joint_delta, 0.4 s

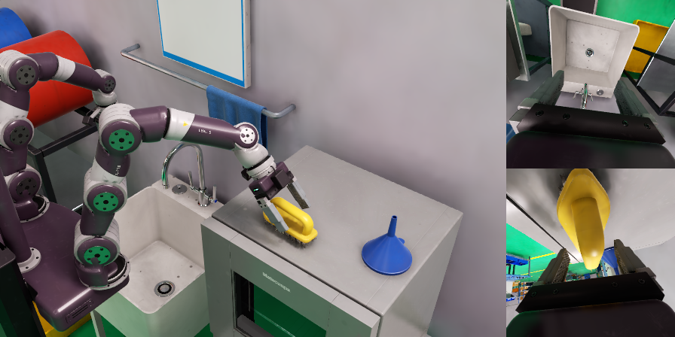R joints 36 17 -8 102 -40 46 76, 380 -548 1483, 9 -63 -77, 100 3 9, 83. L joints 0 10 0 114 0 55 0, 395 188 1371, 0 0 -100, 0 100 0, 94. Torso joints 993. Camera -392 -1087 2308, 61 53 -59, 65 -76 -1

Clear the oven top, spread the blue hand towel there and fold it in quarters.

R500500500500501501499463 L500500500500500500501500
